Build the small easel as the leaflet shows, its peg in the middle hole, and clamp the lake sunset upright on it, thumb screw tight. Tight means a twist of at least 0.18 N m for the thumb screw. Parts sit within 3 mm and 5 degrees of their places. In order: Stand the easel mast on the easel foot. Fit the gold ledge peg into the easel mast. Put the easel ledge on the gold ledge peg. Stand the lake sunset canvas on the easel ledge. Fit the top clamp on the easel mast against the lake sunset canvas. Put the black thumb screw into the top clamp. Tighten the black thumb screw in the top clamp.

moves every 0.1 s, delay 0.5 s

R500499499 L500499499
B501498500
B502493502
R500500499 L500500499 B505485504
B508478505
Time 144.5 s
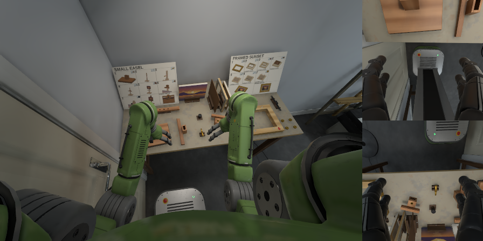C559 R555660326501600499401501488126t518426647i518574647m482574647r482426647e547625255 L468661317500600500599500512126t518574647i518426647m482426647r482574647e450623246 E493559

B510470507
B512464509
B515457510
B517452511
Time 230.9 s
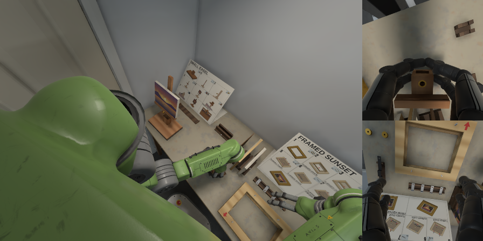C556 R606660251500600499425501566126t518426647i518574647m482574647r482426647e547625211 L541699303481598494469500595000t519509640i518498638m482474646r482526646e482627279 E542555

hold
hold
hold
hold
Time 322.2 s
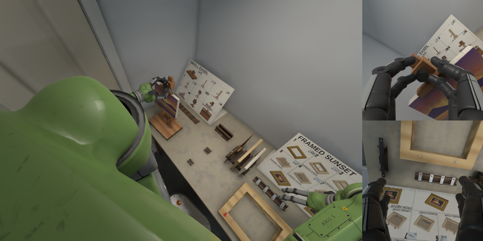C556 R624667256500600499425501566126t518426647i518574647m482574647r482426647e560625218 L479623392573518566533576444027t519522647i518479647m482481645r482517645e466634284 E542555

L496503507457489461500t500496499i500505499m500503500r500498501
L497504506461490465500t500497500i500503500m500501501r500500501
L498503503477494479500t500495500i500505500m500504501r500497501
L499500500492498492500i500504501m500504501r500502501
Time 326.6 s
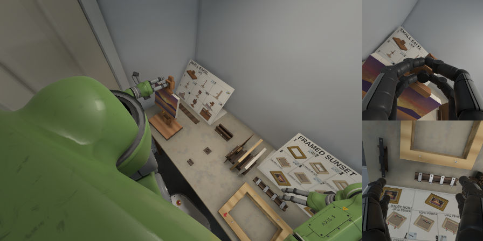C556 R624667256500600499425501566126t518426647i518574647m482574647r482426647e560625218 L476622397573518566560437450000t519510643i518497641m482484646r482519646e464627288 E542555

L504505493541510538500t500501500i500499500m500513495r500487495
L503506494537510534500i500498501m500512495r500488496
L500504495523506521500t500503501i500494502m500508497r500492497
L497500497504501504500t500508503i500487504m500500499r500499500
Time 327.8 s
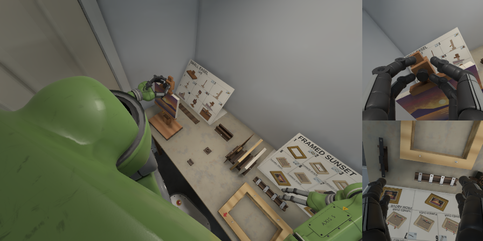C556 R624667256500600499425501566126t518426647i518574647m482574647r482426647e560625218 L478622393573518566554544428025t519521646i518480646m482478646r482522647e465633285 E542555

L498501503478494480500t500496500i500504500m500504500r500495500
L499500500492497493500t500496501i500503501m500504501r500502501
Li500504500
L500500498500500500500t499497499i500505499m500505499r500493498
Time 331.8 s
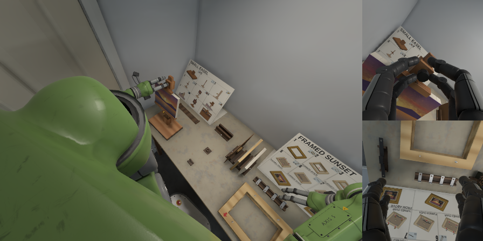C556 R624667256500600499425501566126t518426647i518574647m482574647r482426647e560625218 L476623397573518566558434453007t518513645i518490644m482483646r482519646e464627288 E542555

L505497493539510536500t500499499i500502499m500515494r500484494
L505498494540510536500t500499499i500502499m500514494r500485494
L505500493540510536500i500501500m500514495r500486495
L505501493540509536500r500485494
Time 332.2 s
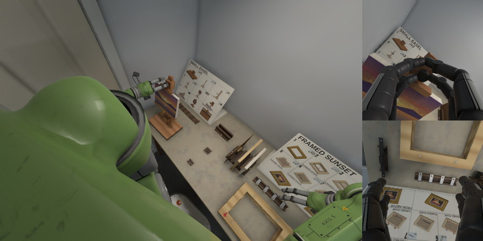C556 R624667256500600499425501566126t518426647i518574647m482574647r482426647e560625218 L476623397573517566561439449000t518509643i518497641m482484645r482518646e464627288 E542555

L504503493540509536500t500497499i500503499m500516494r500484494
L503503494536509533500
L500501495522506520500t500502500i500497500m500510496r500489496
L497498496504502504500t500509502i500488503m500501499r500498499
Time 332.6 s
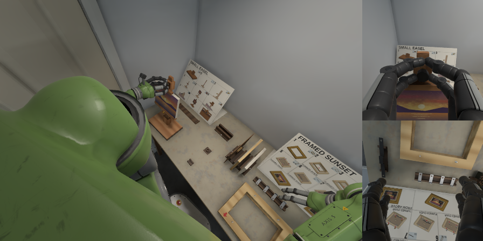C556 R624667256500600499425501566126t518426647i518574647m482574647r482426647e560625218 L479622395573518566565510425000t518510643i518497641m482483646r482518646e464630287 E542555

L495496499484496485500t500512504i500482505m500495501r500504501
L495494502468492471500t500510503i500484505m500494501r500505501
L495496504461491465500
L494497505461491464500
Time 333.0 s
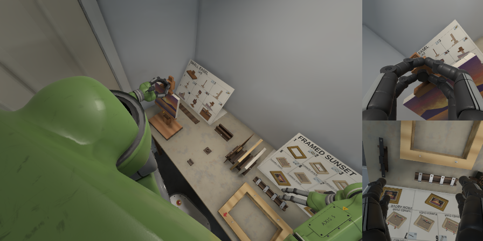C556 R624667256500600499425501566126t518426647i518574647m482574647r482426647e560625218 L480623393573517566536573441000t518510643i518497642m482483646r482518646e466634284 E542555

L494499505461490464500m500499500
L495501506461490464500t500499500i500502500m500501500r500499500
L496502506461490464500t500496499i500507498m500507498r500493498
L497503506464491467500t500497500i500504500m500503500r500497500
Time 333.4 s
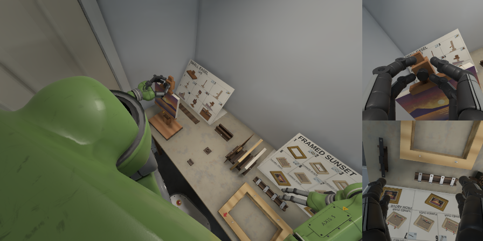C556 R624667256500600499425501566126t518426647i518574647m482574647r482426647e560625218 L479622393573518566555542428025t518521646i518480646m482479646r482522647e465633285 E542555

L499502503478495480500t500496500i500505500m500504500r500495500
L500500500492498493500t500496501m500498501r500501501
Lt500497499i500506498m500505499r500494498
Lt500490496i500517493m500517494r500482493
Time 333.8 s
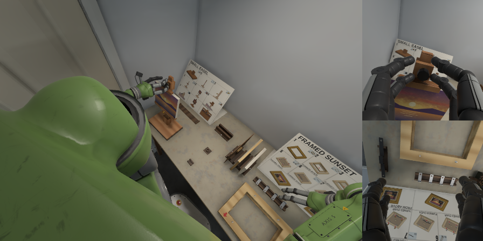C556 R624667256500600499425501566126t518426647i518574647m482574647r482426647e560625218 L477622396573518566567466434027t518522646i518479647m482477647r482522647e464629287 E542555

Lt500484492i500525487m500528487r500472487
Lt500487494i500518491m500525489r500476489
Lt500495497i500508496m500521490r500479490
L500499498504501503500t500497498i500504498m500518492r500482492
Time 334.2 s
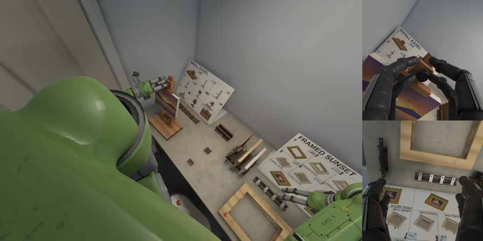C556 R624667256500600499425501566126t518426647i518574647m482574647r482426647e560625218 L476622397573518566559434452016t518517647i518484647m482480646r482519647e464627288 E542555

L502498496518504516500t500499499i500502499m500516493r500484493
L504497494532507529500i500501499m500515494r500485494
L505497493538509534500i500502499m500516494r500484494
L505498493538510535500t500497499i500504498m500517493r500482493
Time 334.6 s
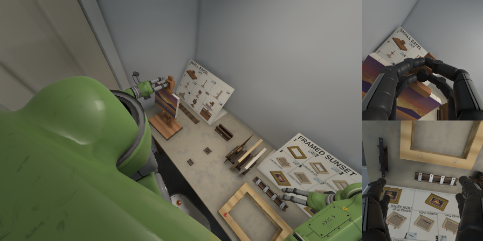C556 R624667256500600499425501566126t518426647i518574647m482574647r482426647e560625218 L476622397573518566559435452000t518509643i518498641m482483646r482517646e464627288 E542555

L505500493539510536500t500496499i500505498m500518493
L504502494539509536500
L504503494539509536500
L503504494535509532500t500497498i500504498m500517493r500483493
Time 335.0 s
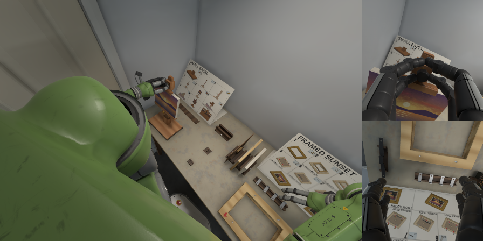C556 R624667256500600499425501566126t518426647i518574647m482574647r482426647e560625218 L478622396573518566568471433000t518510643i518497641m482482646r482517646e464629287 E542555

L501502495522506520500t500502500i500498501m500512496r500489496
L498499497504501503500t500509502i500488504m500502499r500499499
L495496499484496485500t500512504i500481506m500496501r500505501
L494494502469493472500t500510503i500483504m500495501r500505501
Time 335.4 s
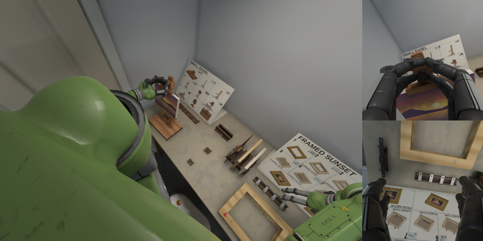C556 R624667256500600499425501566126t518426647i518574647m482574647r482426647e560625218 L479622394572518567554546429000t518509643i518497641m482482646r482517646e465632285 E542555

L495495504463491466500i500490502m500495501r500505501
L495497504462491464500t500502500m500497500r500502500
L495499505462491464500m500499500
L495500506461491465500t500499500i500501500m500502500r500499500e498488504
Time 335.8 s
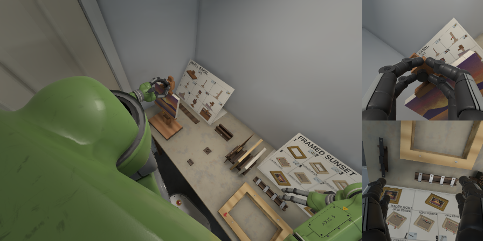C556 R624667256500600499425501566126t518426647i518574647m482574647r482426647e560625218 L480623392573518566539569439007t518514644i518491643m482482646r482518646e466634284 E542555

L496502506461490465500t500496499i500506498m500507498r500494498
L497503506465491468500t500498500i500503500m500503500r500498500
L498503503479495481500t500496500i500504500m500505500r500496500
L499500500493498494500t500497501i500503501r500502501
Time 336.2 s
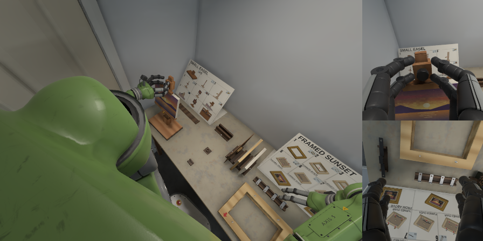C556 R624667256500600499425501566126t518426647i518574647m482574647r482426647e560625218 L478622394573517566566504425028t518522646i518478647m482477647r482523647e465631286 E542555

L500500499t500496500m500499500
L501500499500500500500t500494497i500511496m500511496r500488496
L500499499t500487493i500521490m500522490r500475490
Lt500485493i500523488m500526488r500472488
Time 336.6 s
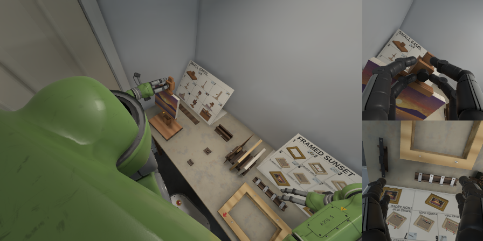C556 R624669256500600499425501566126t518426647i518574647m482574647r482426647e560626218 L477624397573517566560438449022t518520646i518481646m482481646r482520646e464628288 E542555

Lt500491496i500514493m500524489r500475489
Lt500495498i500507496m500522490r500477490
Lt500496498i500505497m500520491r500479491
L500499498504501503500t500497499i500504498m500518492r500481492
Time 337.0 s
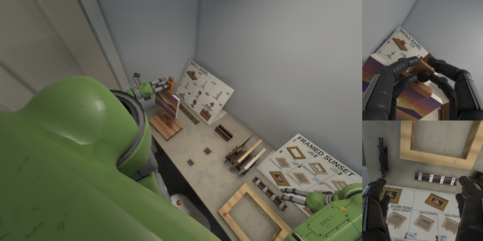C556 R624669256500600499425501566126t518426647i518574647m482574647r482426647e560626218 L477624397573518566559436451009t518513645i518489645m482483646r482520646e464628288 E542555

L502498497517504515500t500498499i500503499m500517493r500482493
L504497495531507528500t500499499i500503499m500516493
L505497494537509534500t500499499i500502499r500483493
L505499493538509535500t500499500i500502499m500515494r500484494
L505500493539509535500i500503499m500516494r500483494
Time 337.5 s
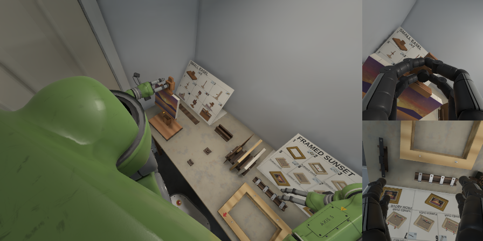C556 R624669256500600499425501566126t518426647i518574647m482574647r482426647e560626218 L477624397573518566559436451000t518508642i518496641m482484646r482519646e464628288 E542555

L504502493538509534500t500497499i500504498m500518493r500481493
L504503494538510534500m500517493r500482493
L503504494534509532500t500498499i500502499m500516493r500483493
L502503496521505520500m500516494r500484494
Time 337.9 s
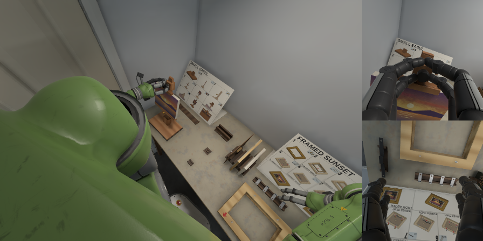C556 R624669256500600499425501566126t518426647i518574647m482574647r482426647e560626218 L478623396573518566568480430000t518509642i518496641m482484646r482519646e464630287 E542555

Lt500499499i500501499m500515494r500485494
Lt500499500i500501500
hold
Lt500499500
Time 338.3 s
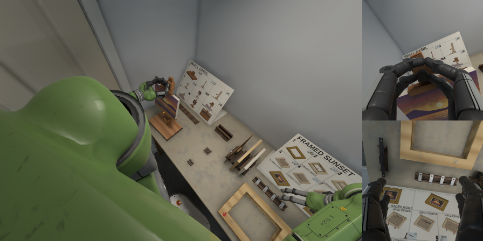C556 R624669256500600499425501566126t518426647i518574647m482574647r482426647e560626218 L480624394573517566550553431000t518509643i518496641m482483646r482518646e465634285 E542555

L498500499t500503501i500496501m500510496r500491497
L497499498497500497500t500509502i500488503m500501499r500499499
L496497500484496485500t500512503i500483505m500496501r500504501
L495496502471493473500t500510503i500486504m500495501r500505501
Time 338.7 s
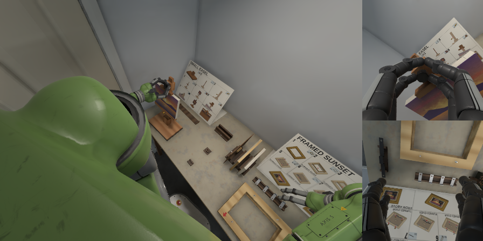C556 R624669256500600499425501566126t518426647i518574647m482574647r482426647e560626218 L480625393573518566536573441000t518509643i518495642m482483646r482518646e466635284 E542555

L494495504464491467500m500495501r500505501
L494496504463491466500m500498500r500503500
L495498504464491467500t500501500r500501500
L495500504464491467500t500498500i500501500m500502500r500499500
L496502505464491466500t500499500i500501500r500498500
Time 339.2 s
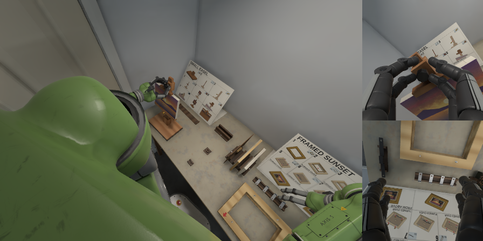C556 R624669256500600499425501566126t518426647i518574647m482574647r482426647e560626218 L479624393573518566547557433020t518519646i518483645m482480646r482520646e466634284 E542555

L498503506467492470500t500496500i500503500m500503500r500497500
L499502503480495482500t500494500i500505500m500505500r500495500
L499500500493498494500i500505500m500505500r500495500
Lt500494500i500505500m500505500r500500499
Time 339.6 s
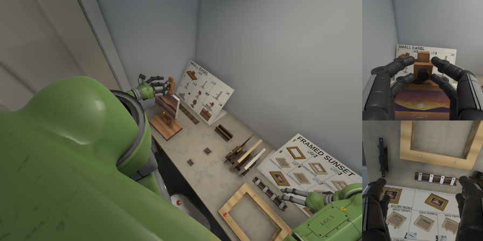C556 R624669256500600499425501566126t518426647i518574647m482574647r482426647e560626218 L478623395573518566568488428028t518522647i518478647m482477647r482523647e465631287 E542555

Lt500494500i500505500m500501500r500501500
Lt500494500i500505500m500500499
Lt500494500i500505500m500499500r500499500
Lt500494500i500505500
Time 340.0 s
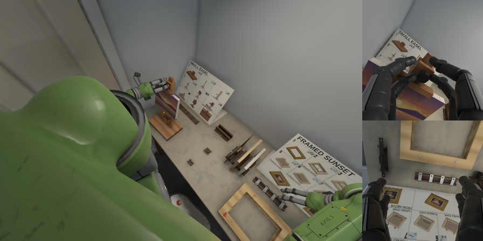C556 R624669256500600499425501566126t518426647i518574647m482574647r482426647e560626218 L477624397573518566561441448019t518517647i518482647m482482647r482521647e464628288 E542555

Lt500495500i500505500
Li500505500
Lm500501500
Lt500492496i500511495m500512496r500488496
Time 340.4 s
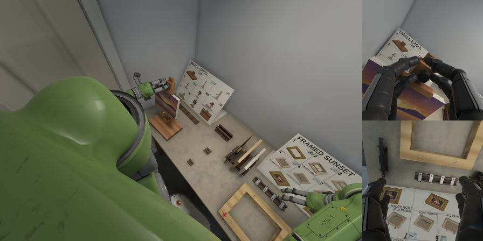C556 R624669256500600499425501566126t518426647i518574647m482574647r482426647e560626218 L477624397573518566561441448007t518510647i518487647m482483647r482522647e464628288 E542555

L500499499504501503500t500482490i500524486m500525489r500474489
L502498497517504515500t500474483i500535476m500536479r500462480
L504497494531507528500t500474482i500535474m500537477r500461478
L505498493538509534500r500462479
L505499493538509535500i500535475
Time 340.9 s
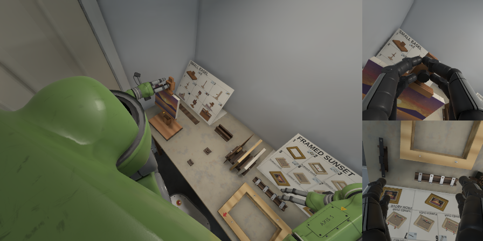C556 R624669256500600499425501566126t518426647i518574647m482574647r482426647e560626218 L477624397573518566561441448000t518505648i518492647m482482647r482522647e464628288 E542555

L505501493538509535500t500475484
L505502494535509532500
L502502496521506520500
L500501498
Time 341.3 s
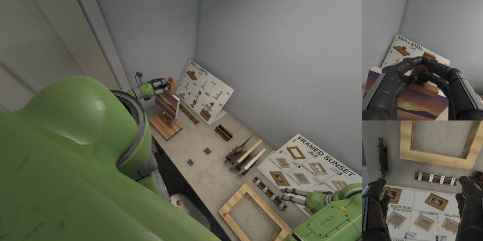C556 R624669256500600499425501566126t518426647i518574647m482574647r482426647e560626218 L478624396573518566568469434000t518503646i518493646m482485646r482519646e464630287 E542555

hold
hold
L500502498510502508500
L501503497518504515500
